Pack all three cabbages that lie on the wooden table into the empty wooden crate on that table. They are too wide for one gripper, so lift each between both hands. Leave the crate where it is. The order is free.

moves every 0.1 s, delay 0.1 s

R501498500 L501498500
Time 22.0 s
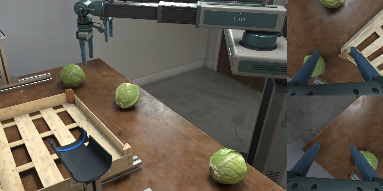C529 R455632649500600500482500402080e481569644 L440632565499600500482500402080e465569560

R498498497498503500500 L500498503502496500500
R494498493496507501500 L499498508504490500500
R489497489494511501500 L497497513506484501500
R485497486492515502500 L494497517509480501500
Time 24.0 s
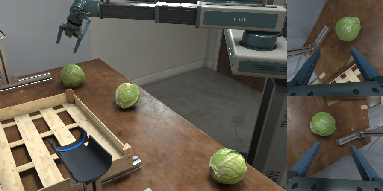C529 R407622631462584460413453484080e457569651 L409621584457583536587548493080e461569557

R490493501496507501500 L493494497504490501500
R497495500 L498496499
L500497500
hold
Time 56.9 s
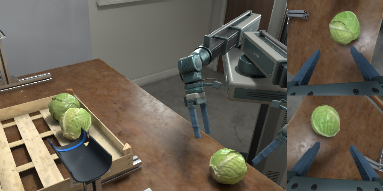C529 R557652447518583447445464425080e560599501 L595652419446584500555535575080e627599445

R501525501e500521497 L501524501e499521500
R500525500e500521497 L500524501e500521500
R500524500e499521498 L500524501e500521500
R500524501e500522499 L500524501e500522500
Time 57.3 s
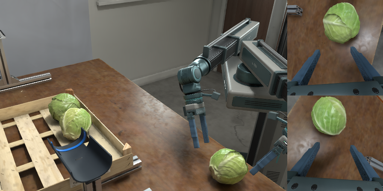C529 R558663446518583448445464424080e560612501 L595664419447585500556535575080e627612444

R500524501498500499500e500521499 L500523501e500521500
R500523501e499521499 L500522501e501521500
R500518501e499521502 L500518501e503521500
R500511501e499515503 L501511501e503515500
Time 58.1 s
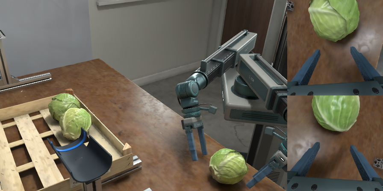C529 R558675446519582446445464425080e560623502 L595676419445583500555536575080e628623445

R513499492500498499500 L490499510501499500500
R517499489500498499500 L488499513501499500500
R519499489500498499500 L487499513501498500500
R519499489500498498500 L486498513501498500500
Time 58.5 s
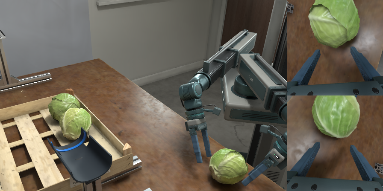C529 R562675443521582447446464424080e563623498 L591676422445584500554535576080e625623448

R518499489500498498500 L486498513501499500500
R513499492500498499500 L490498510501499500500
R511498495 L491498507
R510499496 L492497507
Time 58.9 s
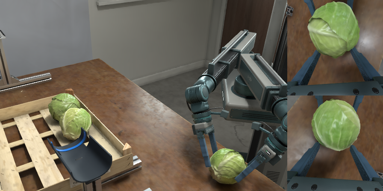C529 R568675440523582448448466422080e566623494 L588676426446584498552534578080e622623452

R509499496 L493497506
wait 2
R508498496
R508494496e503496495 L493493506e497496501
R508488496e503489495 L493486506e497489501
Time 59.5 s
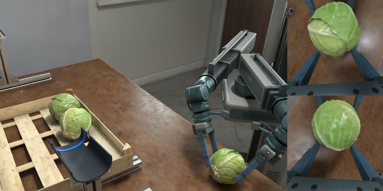C529 R568675440523582448447465422080e566623494 L588676426446584498552534578080e622623452

R509479497e503482496 L494478507e498482501
R510473498e503479498 L494472507e500479501
R509468497e502478499 L494467506e501478500
R509468496e501478499 L494466506e502478499
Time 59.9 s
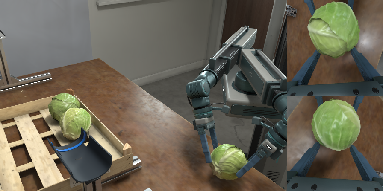C529 R568669440522583448447466422080e567616495 L588670426447585498552534579080e622616453

R509470496e502478497 L494469506e500478500
R509470496e502478497 L493469506e499478500
R509470496e502479497 L493469506e500479500
R509471496e502479497 L494469506e499479500
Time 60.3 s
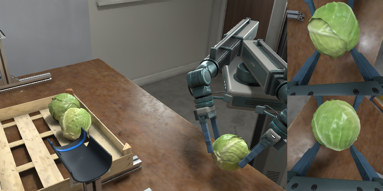C529 R568657440523582447447465422080e566604495 L587658426446584499551535578080e622604453

R509471497e502479497 L494469506e499479500
R509471497e502479497 L494470506e499479500
R509471496e502478497 L494470506e499478500
R509470496e502479497 L494469506e500479500
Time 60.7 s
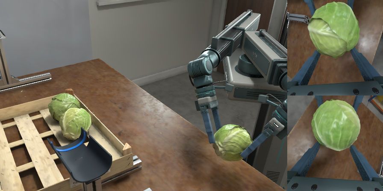C529 R568647440523582448447465422080e566594495 L588648426446584499552535578080e622594453

R509471496e502478496 L493470506e499478500
R509476497e503478494 L493475506e496478500
R509483497e504485493 L494482506e496485500
L494490506
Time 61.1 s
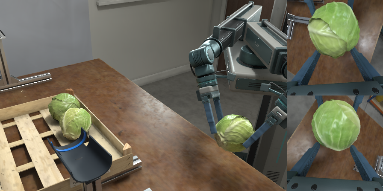C529 R568638440522583449447466422080e567585494 L587639426447585498552534579080e621585453

hold
hold
hold
R507496497 L492495506
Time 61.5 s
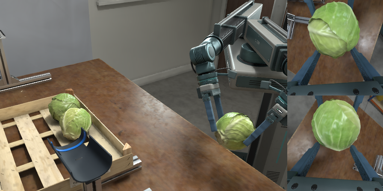C529 R568637440522583449447466422080e567585494 L588639426447585498552534579080e621585453

R496496499499500498500 L480495507501503503500
R483496502499502499500 L466495509501505502500
R471497505499504499500 L453495510501507502500
R464497506499505499500 L446495511501508502500
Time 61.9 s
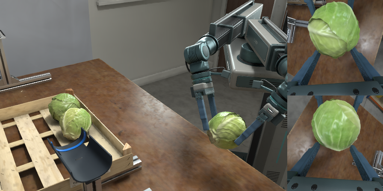C529 R560637441519583448444466424080e563585496 L579639427447585500555534577080e617585453

R460497507499506499500 L442495512501508502500
R459497507499506500500 L440495512501508502500
R460497506499506500500 L441495512501508503500
R460497506500506500500 L442495512501508503500
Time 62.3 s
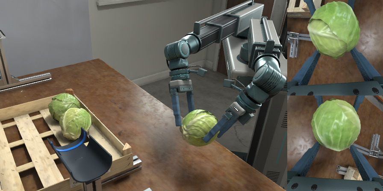C529 R536638447511584447435465432080e545585501 L553639430449586505564534569080e594585451

R460497506500505499500 L442495512501508503500
R460497506499505499500 L442495512501508503500
R460498506499506500500 L442495512501508503500
R460498506500506500500 L442495512501508503500
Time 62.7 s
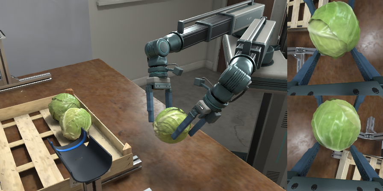C529 R517638451505584446429465439080e534585503 L533639433450586509570534563080e580585450

R460498506500505500500 L442495512502508503500
R460498505499505500500 L442495512502508503500
R460497505500505500500 L442494512501508503500
R460497505500505500500 L442494513501507502500
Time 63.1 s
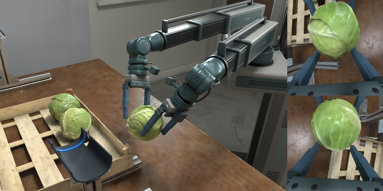C529 R496639455497585447423464447080e520585506 L510639435451586514577535554080e559585447

R460497505500505500500 L443495513501507502500
R460498505499505500500 L443495512502508502500
R460498505499505500500 L443495512502508502500
R460497505500505500500 L443495513501507502500
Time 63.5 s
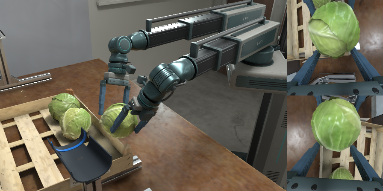C529 R475639460490585449418464456080e504585508 L487640439453586518582535545080e538585445

R460497505500505500500 L443494513501507502500
R462497504500505500500 L445494512502507503500
R471498502500503500500 L455494511502505502500
R481497501500501500500 L466494510502504502500
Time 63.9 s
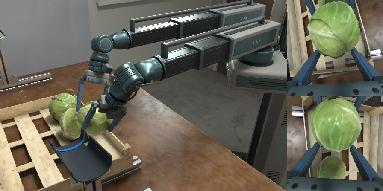C529 R456639464483586452414464465080e489585509 L464640442455587522586535536080e515585444

R494496499 L480494508
R503496496499498500500
hold
R508497495
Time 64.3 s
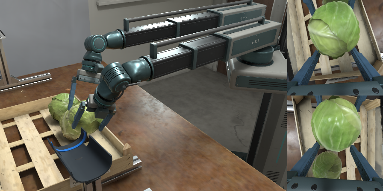C529 R450639465481586452413463468080e484585510 L459640443456587523587536534080e507585443

hold
R508501495e501504496 L496499506e499504501
R508508495e501512496 L496506506e499512501
R508516495e500518496 L496513505e498518501
R508521495e500521494 L496519505e497521501
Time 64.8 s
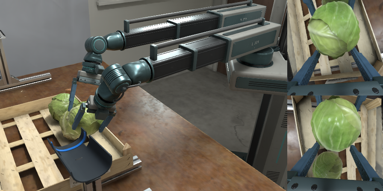C529 R450642465481586452413463468080e484587510 L459642443456587523587536534080e507587444

R508526495e499522492 L496523505e495522502
R508524495e499521493 L496522505e496521502
R508523495e500521495 L497520506e497521501
R509523495e500522495 L497520506e498522501
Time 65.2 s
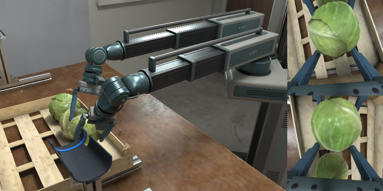C529 R450653465482587454413464467080e483600509 L458654443457587522588535534080e506600444

R508523495e500522495 L496520505e497522501
R508522495e500521496 L496520505e497521500
R508519495e501521498 L496517505e499521500
R508513495e502519500 L497511505e501519499
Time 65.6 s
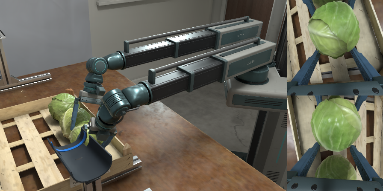C529 R450663465481587454413464467080e483610509 L458664443457587523587535534080e507610444

R508505495e501509498 L496502505e500509500
hold
L496496504
hold
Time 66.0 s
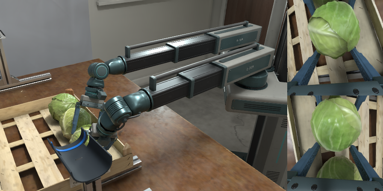C529 R450666465480585452413462468080e484612510 L459666443455586524587536534080e507612443

hold
R506499499 L499496497
R504499504 L501496491
R502499509 L503496486
R498498511 L506497486
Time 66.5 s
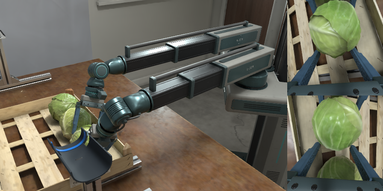C529 R451666466482586452413463466080e484612512 L459666440455586525587536534080e508612440

R498498509 L505497492
hold
R501498501
hold
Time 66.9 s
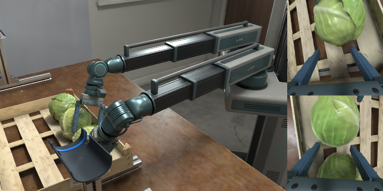C529 R450666469483586451414463465080e482612514 L460666437454586525587536535080e508612438

hold
hold
hold
R502497501
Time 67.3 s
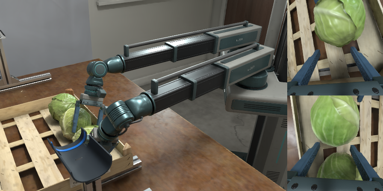C529 R450666469483586452414463465080e482612514 L460666437454586525587536535080e508612438

hold
hold
hold
R501496500 L501496501
R501492500e499495499 L501492501e500495500
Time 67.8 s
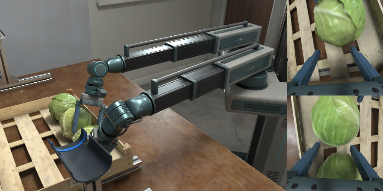C529 R450666469483586451414463465080e483612514 L460666437454586525587536535080e508612438

R501486501e499489499 L501486501e500489500
R501480501e499483500 L501480501e500483500
R501475501e500480501 L501475500e501480499
R501471501e500478502 L501471500e503478499
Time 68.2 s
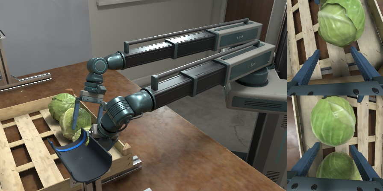C529 R450661469483586451414463465080e483607514 L460661437454585525587536535080e509607438

R501469501e501478504 L501468501e504478498
R501471501e500479501 L501471501e502479500
R501471500e500479500 L501471500e501479500
R501472500e499479499 L501472501e500479500
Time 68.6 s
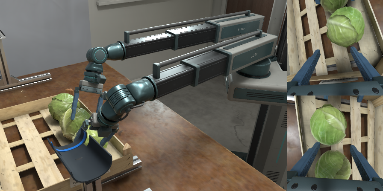C529 R450650469483585450414462466080e483595515 L460649437453584525586537535080e509595437

R501471500e500478500 L501471501e501478500
R501472501e500479500 L501472501e500479500
R501473501e499479499 L501473500e500479500
R501472501e500479500 L501472501e500479500
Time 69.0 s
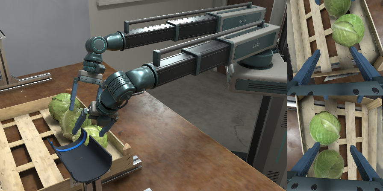C529 R450641469483585450414462466080e483587515 L460641437453584525586537535080e509587437

R501472500e500479500 L501472501e501479500
R501472500e500479500 L501472501e501479500
R502472501e500479500 L501472501e501479500
R502472501e500479500 L501472501e501479500
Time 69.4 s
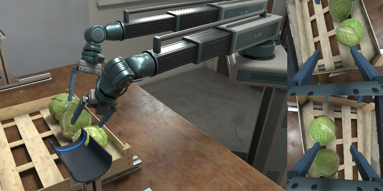C529 R450630469483585450414462466080e483575515 L460629437453585525586537535080e509575437

R501475501e499478498 L501475501e499478501
R501481501e497481496 L501480501e497481501
R501488501e498489497 L501488500e499489501
L501495500499500500500
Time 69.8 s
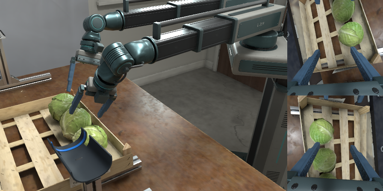C529 R450622469483586451414463465080e483568514 L460622437454585525586536535080e509568438

hold
hold
hold
hold
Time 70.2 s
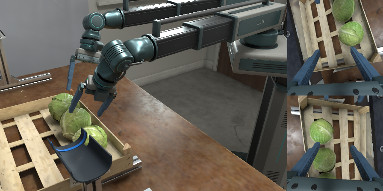C529 R450621469483586451414463465080e483567514 L460621437454586524586537535080e508567438

hold
hold
hold
hold
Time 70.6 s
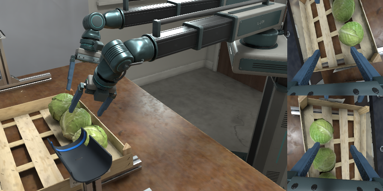C529 R450621469483586451414463465080e483567514 L460621437454586524586537535080e508567438

hold
hold
hold
hold
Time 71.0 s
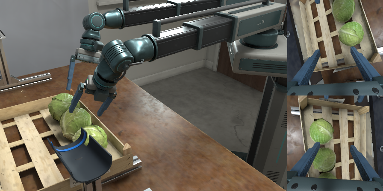C529 R450621469483586451414463465080e483567514 L460621437454586524586537535080e508567438

done
